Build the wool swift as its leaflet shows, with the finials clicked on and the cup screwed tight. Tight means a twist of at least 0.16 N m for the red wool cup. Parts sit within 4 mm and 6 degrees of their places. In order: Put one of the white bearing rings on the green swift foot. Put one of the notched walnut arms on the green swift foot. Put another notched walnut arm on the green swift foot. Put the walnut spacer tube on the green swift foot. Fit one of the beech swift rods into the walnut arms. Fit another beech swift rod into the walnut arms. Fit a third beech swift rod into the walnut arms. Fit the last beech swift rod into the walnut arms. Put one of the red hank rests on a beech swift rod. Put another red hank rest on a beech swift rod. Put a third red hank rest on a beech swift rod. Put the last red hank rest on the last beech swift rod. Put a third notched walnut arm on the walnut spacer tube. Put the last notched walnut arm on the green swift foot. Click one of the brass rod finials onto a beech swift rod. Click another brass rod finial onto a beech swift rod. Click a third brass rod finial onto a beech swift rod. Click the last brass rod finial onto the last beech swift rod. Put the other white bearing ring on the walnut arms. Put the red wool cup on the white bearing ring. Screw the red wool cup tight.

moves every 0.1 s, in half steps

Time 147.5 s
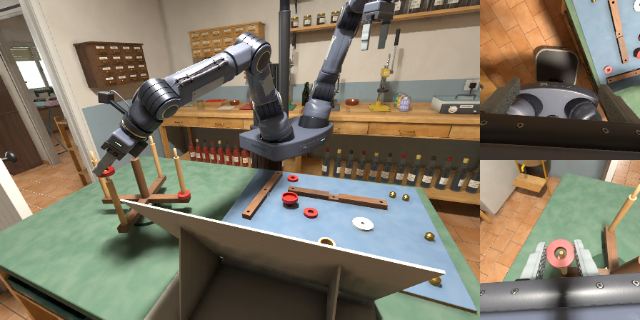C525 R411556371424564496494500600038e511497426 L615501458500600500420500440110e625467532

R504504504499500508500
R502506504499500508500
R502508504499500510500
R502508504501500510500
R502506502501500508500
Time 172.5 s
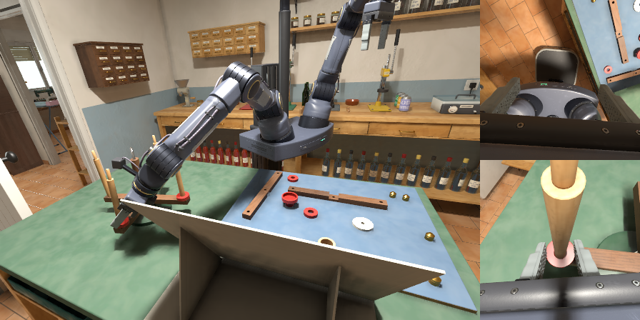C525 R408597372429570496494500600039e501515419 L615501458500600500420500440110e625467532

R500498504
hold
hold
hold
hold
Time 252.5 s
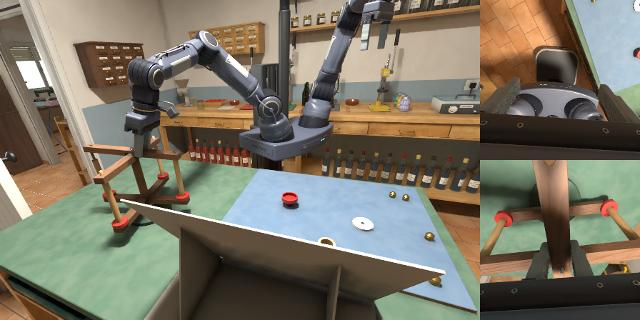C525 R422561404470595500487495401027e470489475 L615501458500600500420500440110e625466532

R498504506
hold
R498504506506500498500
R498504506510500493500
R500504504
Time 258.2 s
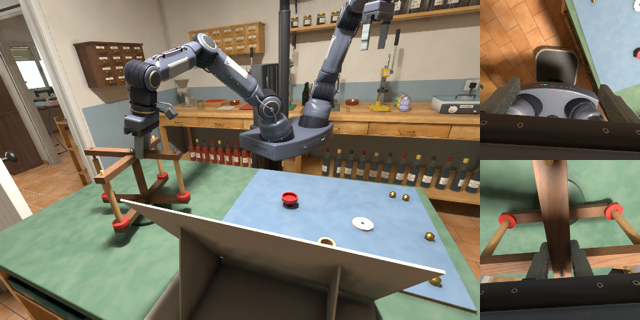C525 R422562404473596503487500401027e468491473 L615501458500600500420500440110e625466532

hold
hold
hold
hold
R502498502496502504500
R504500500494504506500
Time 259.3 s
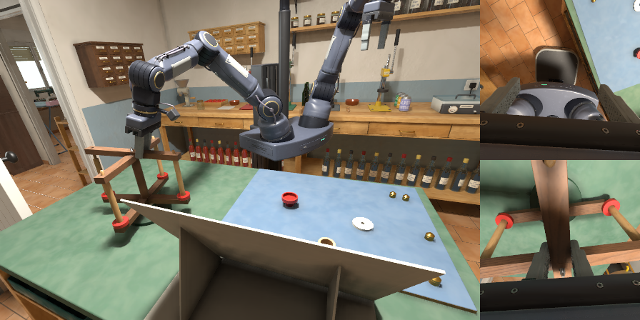C525 R422562404469595500485496401027e469489474 L615501458500600500420500440110e625466532

R498504506
R498504506504500496500
R500504506508500493500
R502504504506498494500
hold
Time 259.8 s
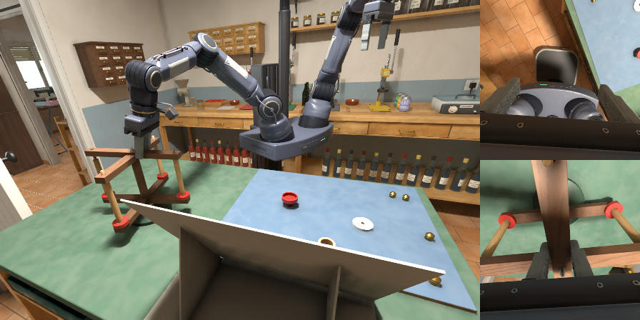C525 R422562404472596503487499401027e468491473 L615501458500600500420500440110e625466532

R502504504502498498500
hold
hold
R502500504504500500500
R504498506506500502500
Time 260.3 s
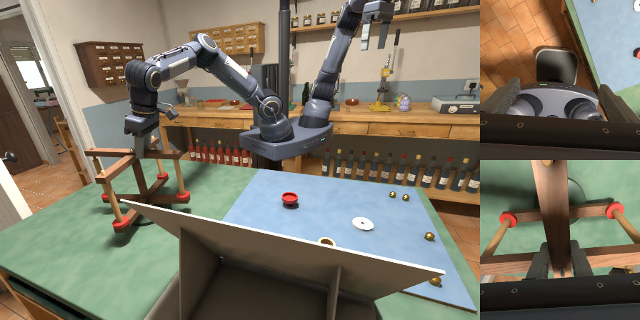C525 R422562404472596505487501401027e468491473 L615501458500600500420500440110e625466532

R504500506506500504500
hold
R502502504
R500502502502500500500
R498502500
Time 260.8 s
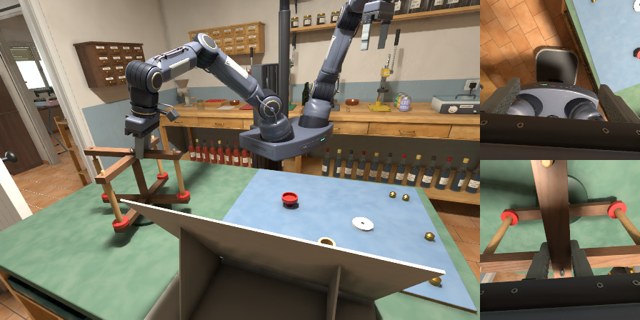C525 R422562404470595507488503401027e468491472 L615501458500600500420500440110e625466532

hold
R500502502496502496500
R500502502492500495500
R502502504494500496500
hold
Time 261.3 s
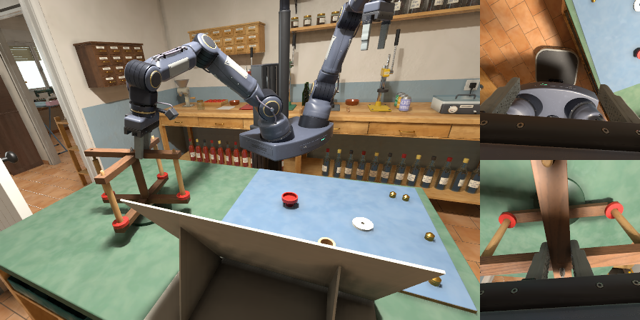C525 R422562404472596503487500401027e468491473 L615501458500600500420500440110e625466532

hold
hold
R502504504
R502506504
hold
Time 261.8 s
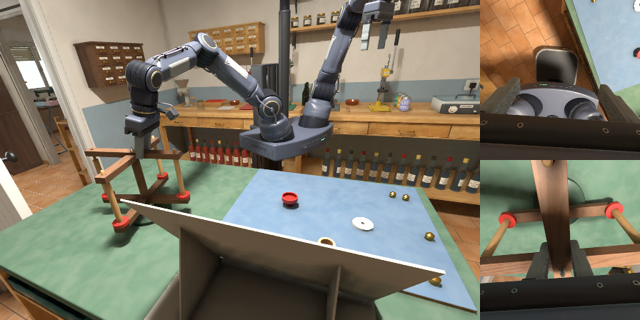C525 R422562404472596503487500401027e468491473 L615501458500600500420500440110e625466532

hold
R502502502500500494500
R502496502499500492500
R502492502497498492500
R502490502497498492500
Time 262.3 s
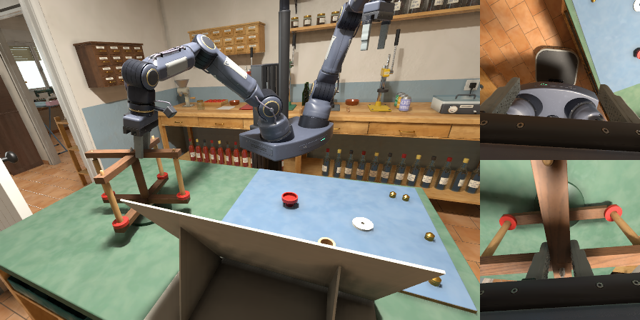C525 R422562404477597502488499401027e467492473 L615501458500600500420501440110e625466532

hold
hold
hold
hold
R500500504500502502500
R500506504502502504500
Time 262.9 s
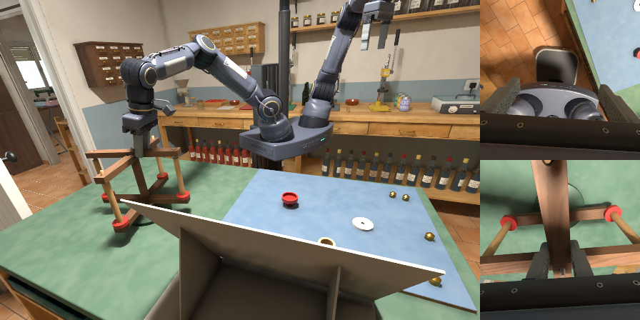C525 R422562404477597503487500401027e467492474 L615501458500600500420500440110e625466532

R500508502
R500506502
R500506504
R500506504
hold
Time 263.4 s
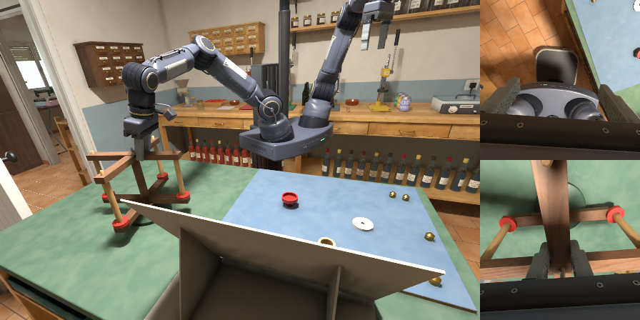C525 R422564404477597503487500401027e467493473 L615501458500600500420500440110e625466532

hold
R502498502
hold
hold
R500498502498500502515
R500498502498500500514
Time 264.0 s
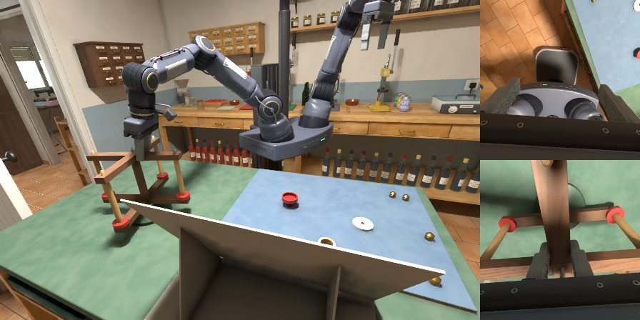C525 R422564404476597503487500401027e467493473 L615501458500600500420500440110e625466532

R500498504500500500500
hold
hold
hold
R502492502
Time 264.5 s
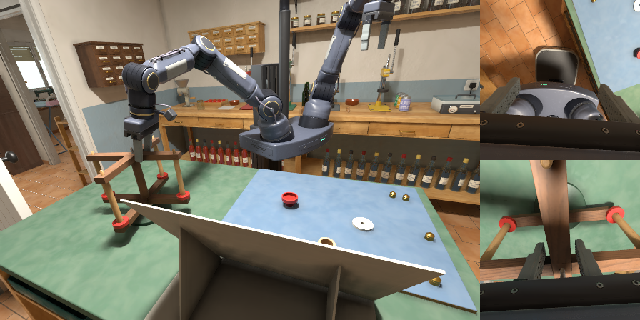C525 R422564404476597503487500401041e467493473 L615501458500600500420500440110e625466532

R506478502
R514464501
R532456502
R556458500
R582468498498502498500
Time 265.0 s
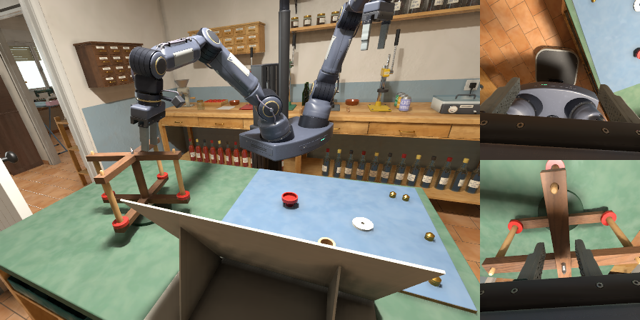C525 R431555403476597503487500401041e472487474 L615501458500600500420500440110e625466532

R602480497498504494492
R612490500499508490500
R614500502499510488500
R616506502497512484500
R612508502497514482500
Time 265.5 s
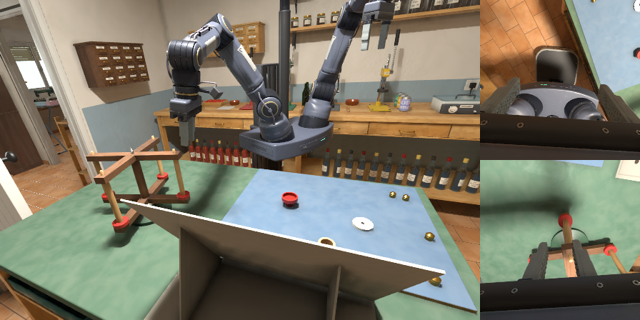C525 R462554403487599502478499402033e484477476 L615501458500600500420501440110e625466532

R614510498495514480500
R614512496495514480500
R614512496495514480500e536482498
R616510498495514482500e540480497
R612510500493514482500
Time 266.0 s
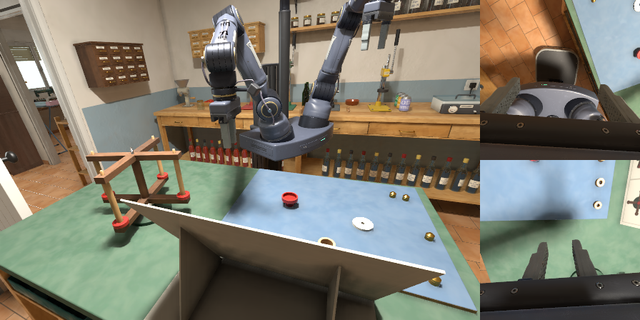C525 R493558401503600498465499406033e494472475 L615501458500600500420501440110e625466532

R608514503493514480500e530486502
R608514501493514482500e506498504
R608514499493514482500e500500502
R610516500491514483500
R614516500491514483500
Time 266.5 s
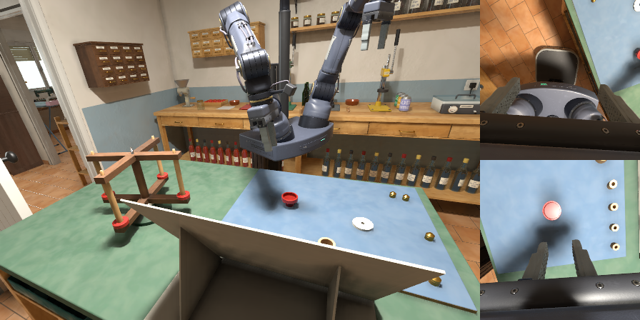C525 R520562401517598491454500411033e499469475 L615501458500600500420501440110e625467532

R612518500491514483500e570478493
R610518500489514483500e582480492
R608520501489514485500
R610520500489514485500
R608520501489514485500
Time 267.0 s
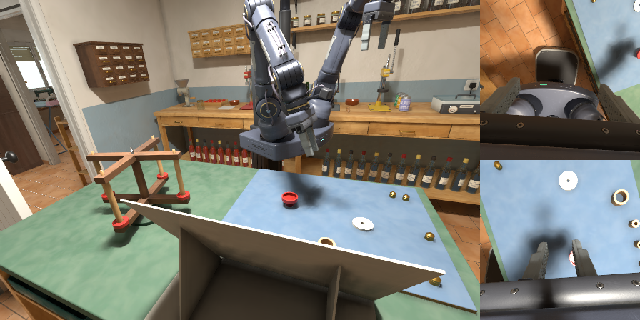C525 R554569400530593478441500419033e520465473 L616501458500600500420500440110e625466532

R606520499487514485500
R606522499487514485500
R604522497487514485500
R608524497485514485500
R608526499485514485500
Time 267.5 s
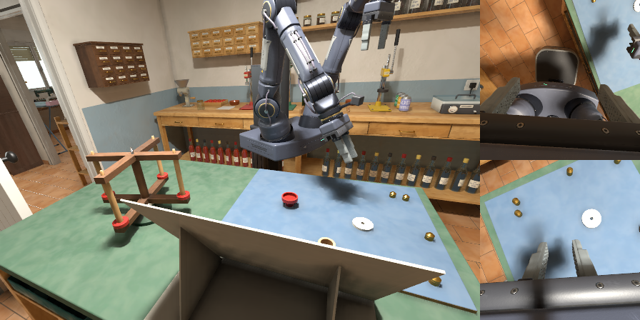C525 R583576399537585463430499428033e536466467 L616501458500600500420500440110e625466532

R606528499485514487500
R606530499485514487500
R604532497485514487500
R602534495485512487500e549546430
R598540495487510489500
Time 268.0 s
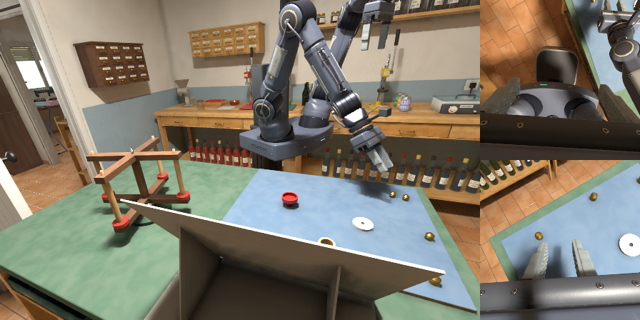C525 R611586398540575448421499438033e548475452 L615501458500600500420500440110e625466532

R594548496489508491500
R574556493492506495500
R551556490494504496500
R532548492
R516532495
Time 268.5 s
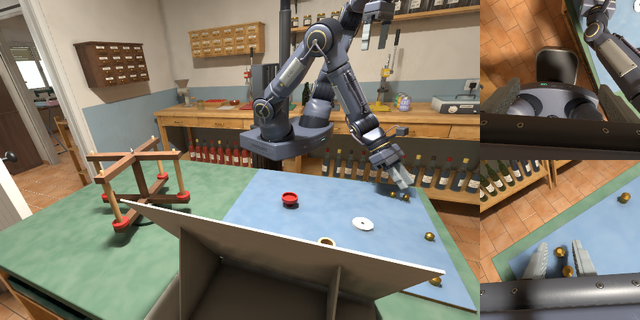C525 R626601396540571442418499442033e566490441 L616501458500600500420500440110e625466532

R506514498
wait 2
R498498502
hold
R500504500
R502520498500500498500
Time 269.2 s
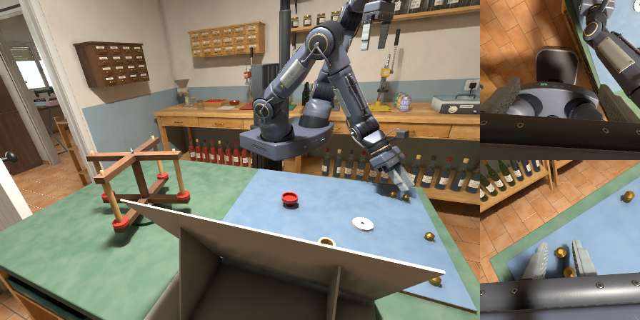C525 R627602396540571442419499442033e567492440 L616501458500600500420500440110e625466532

R504534496
R504536496
R502528496
R502514500
hold
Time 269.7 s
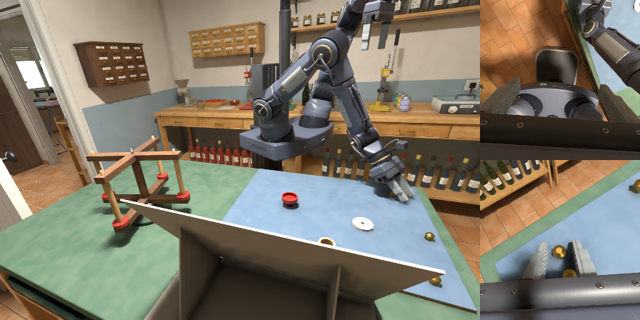C525 R628610394541571442419500442033e569499435 L616501458500600500420500440110e625466532

hold
R498498502500498500467
hold
hold
hold
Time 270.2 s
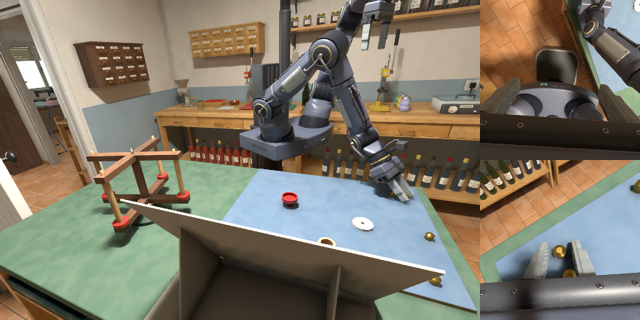C525 R628610394541571443419500441024e568499434 L616501458500600500420500440110e625466532

hold
hold
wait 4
R498498500
hold
hold
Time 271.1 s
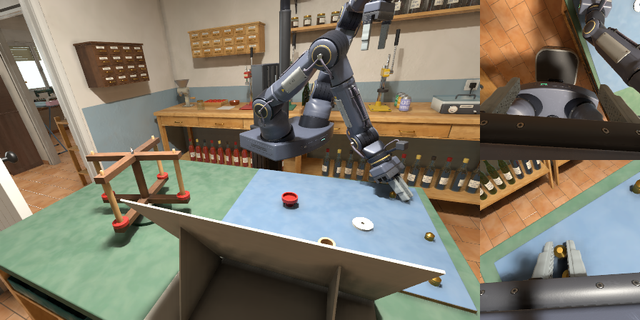C525 R628610394541571443419500441017e568499434 L616501458500600500420500440110e625466532

R498480502
R496458504e492466525
R487436513500498500500e476448534
R475422520500492500500e454436535
R456420529500480500500e422432527
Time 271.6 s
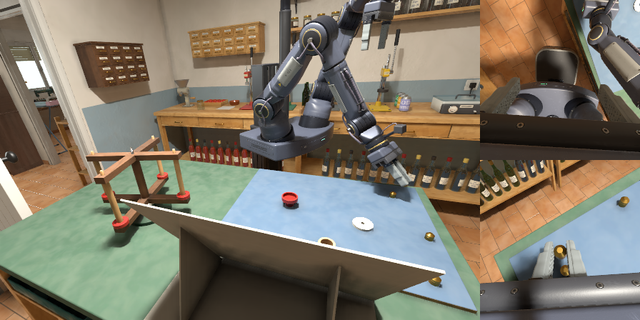C525 R624596397544570445422500437017e562488441 L616501458500600500420500440110e625466532

R440424538502468502500e391438522
R429430545504456504500
R423438547507448508500
R417446546509442511500
R413454542509440515500
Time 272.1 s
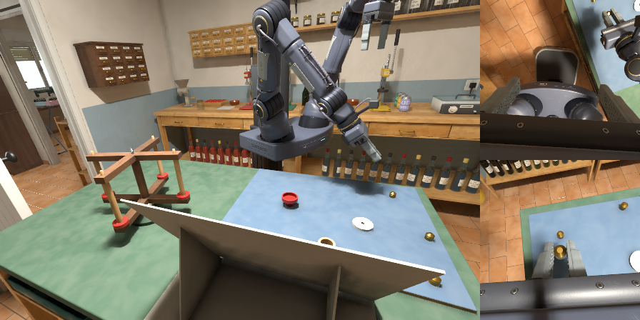C525 R604579409558576472457500410017e527475447 L615501458500600500420500440110e625466532

R406460537505440520500
R404464535505440522500
R402464535504440522500
R400464533502440522500
R400468527499440520500
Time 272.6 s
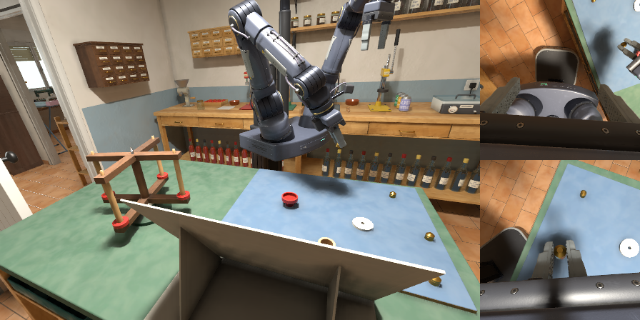C525 R580570417550586502506499400017e508471461 L615501458500600500420500440110e625466532

R397470521497440518500
R391470518497438516500
R393472515497440512500
R391470512498438506500
R388470510500436502500
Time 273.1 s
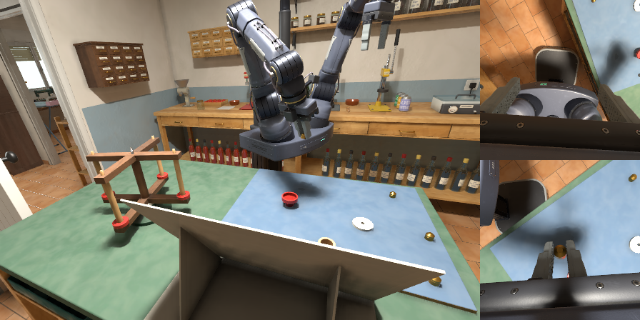C525 R551562422532592522559499419017e506468471 L615501458500600500420500440110e625466532

R386474506502436500500
R388478502506438498500
R387478496512438495500
R391478491516440493500
R393478491518442495500
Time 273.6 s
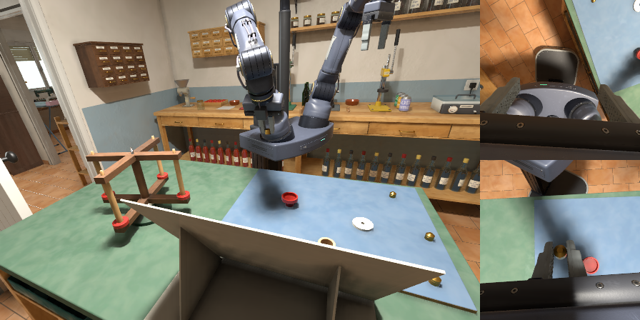C525 R518555421515588546595499470017e505470467 L615501458500600500420500440110e625466532

R393478491520440497500
R393480489522440498500
R393482483522442502500
R390482477520440505500
R386482474518438505500
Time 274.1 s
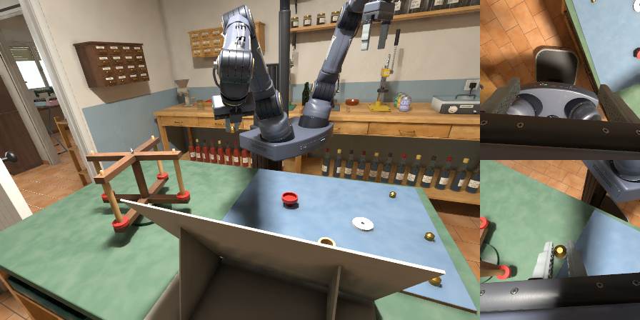C525 R489549416485577562597499525017e503476454 L615501458500600500420500440110e625466532

R390486469515440507500
R389488462513442507500e484520475
R393494453508450505500
R394502447502458504500
R406510448500470502500
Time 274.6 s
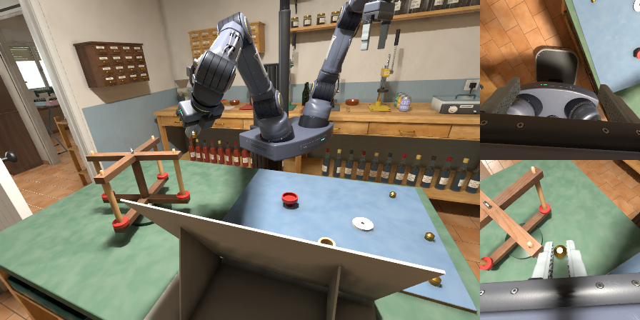C525 R462548406456571555578499562017e499481447 L615501458500600500420500440110e625466532

R423518455500482502500
R450526469
R473528484
R488518495
hold
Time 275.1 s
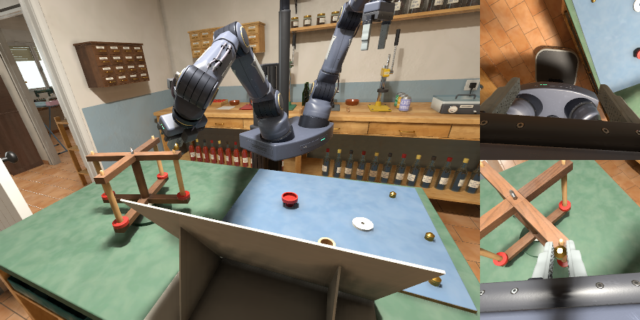C525 R450554398452570552573500568017e496488441 L615501458500600500420500440110e625466532

hold
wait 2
R498500506
R497500508
R495498510
R493500511
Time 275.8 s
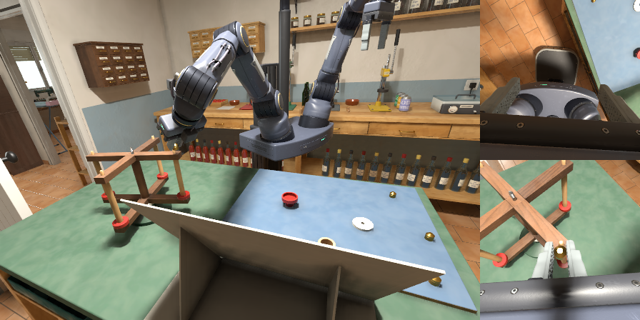C525 R449554399452571552573500568017e496488441 L615501458500600500420500440110e625466532

R493500511
R493498511
R493498513
R495498512
R495500510
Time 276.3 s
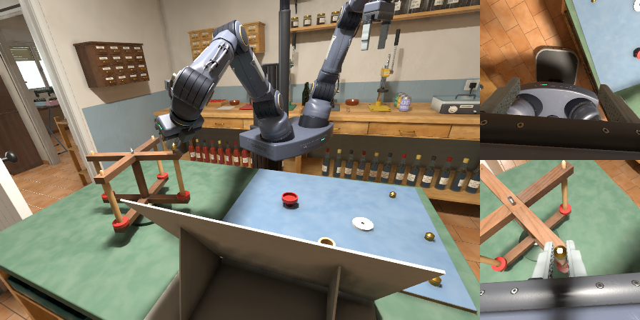C525 R447554401452571552573500568017e495487443 L615501458500600500420500440110e625466532

R497502508
R498504506
R498508504
R498510502
R500510502
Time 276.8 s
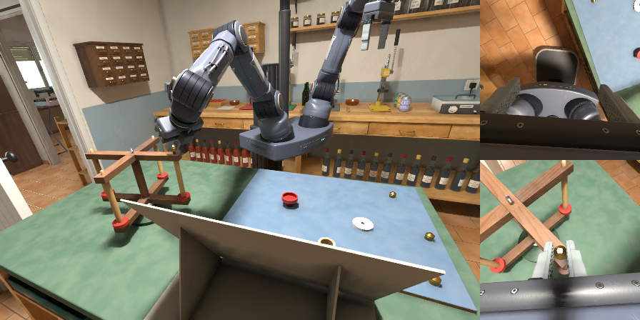C525 R446556402452571552573500568017e495487442 L615501458500600500420500440110e625466532

R500508502
R500510502
R500512502
R500496502
hold
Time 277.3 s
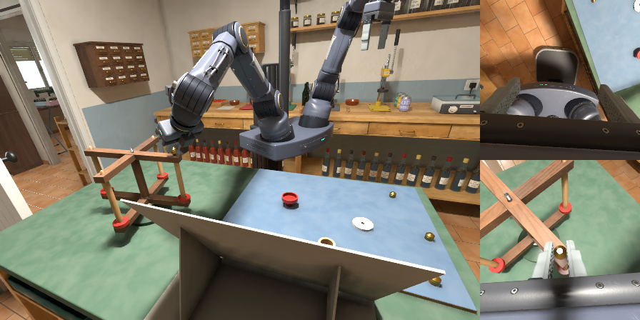C525 R446557402451570552573500568017e495488442 L615501458500600500420500440110e625466532

R500498504
hold
hold
hold
R500488504
R500476502
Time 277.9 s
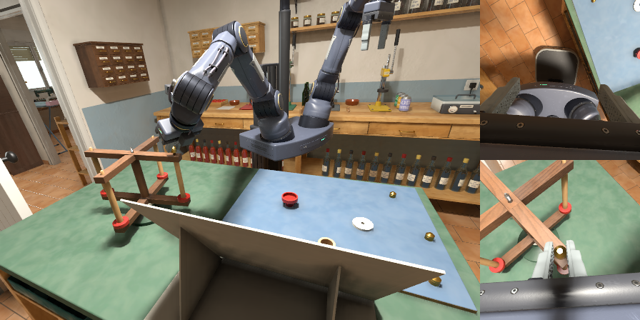C525 R446556402452571552573500568017e495487442 L615501458500600500420500440110e625466532

R506478498
R513488491
R517492485
R517494485
R511496491
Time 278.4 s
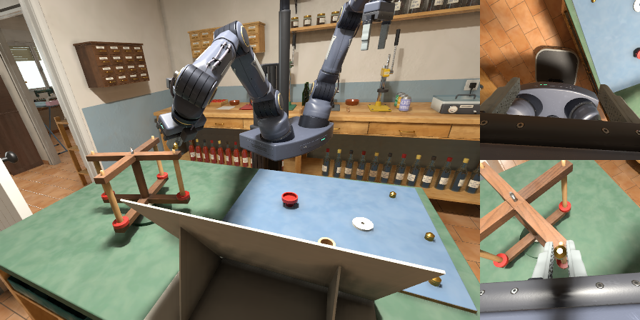C525 R450553398452571552573500568017e496488441 L615501458500600500420500440110e625466532

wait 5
R500498504
hold
hold
R500498506
R497498508
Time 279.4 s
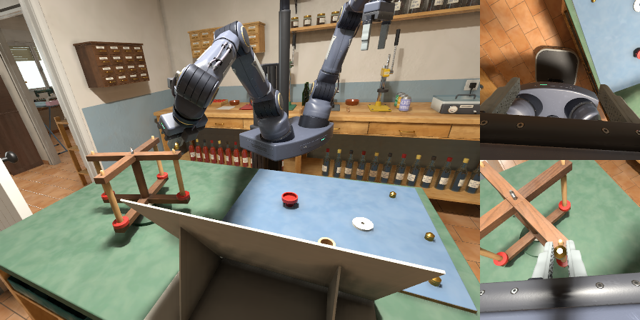C525 R450553398452571552573500568017e496488441 L615501458500600500420500440110e625466532

R495498510
R493500511
R493500511
R493500511
R495500512
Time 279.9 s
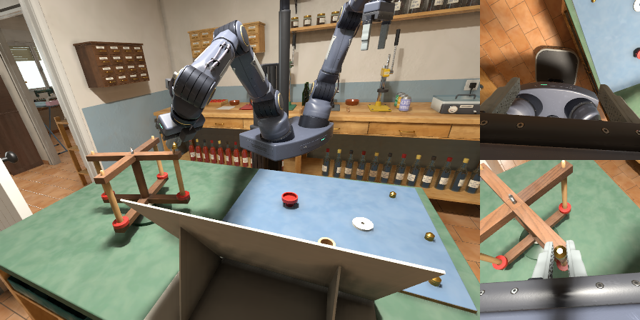C525 R448554400452571552573500568017e496487442 L615501458500600500420500440110e625466532

R495500512500498500500
R493498511
R493500511
R495504508
R498506506
